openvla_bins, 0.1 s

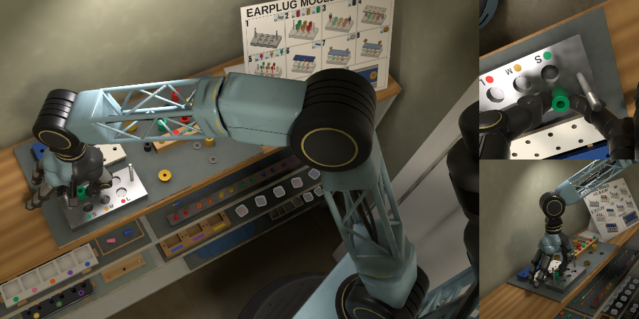R -346 66 1131, -15 48 86, -98 2 -19, 16, tips 0 -19 176, 30 102 174, 0 20 178, -30 95 176. Camera 1108, 12 -49 -86

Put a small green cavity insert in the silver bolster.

128 128 128 128 128 128 3 128 128 128 128 128 128 128 128 128 128 128 128
